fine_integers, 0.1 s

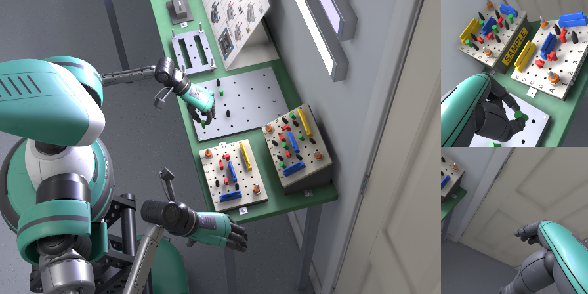R 350 -225 341, 0 0 -100, 100 0 0, 96, tips 15 -12 123, 21 106 124, 4 106 125, -13 107 122, -28 104 102. L 368 305 67, 3 -1 -100, -90 44 -4, 3, tips 15 -33 124, 16 -58 126, 7 -44 69, -10 -40 61, -21 -39 55. Base. Camera 336 -831 1652, 4 55 -84, 99 -14 -4
35012,-22454,34050,22206,22207,7,9600,1495,-1199,12308,2111,10566,12423,395,10620,12530,-1255,10670,12162,-2815,10436,10222,36815,30514,6680,-16444,26514,-459,313,1523,-3313,12441,1566,-5844,12608,653,-4408,6900,-968,-3998,6076,-2114,-3907,5528,0,0,0

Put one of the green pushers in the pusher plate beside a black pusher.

35012,-22465,34050,22205,22206,8,9600,1493,-1193,12310,2113,10562,12425,394,10616,12531,-1256,10666,12164,-2816,10434,10224,37060,27536,11174,-16283,26206,-768,0,1580,-4015,12270,1666,-5043,12308,652,-4409,6629,-968,-4050,5867,-2082,-3904,5425,-3,-5,-1
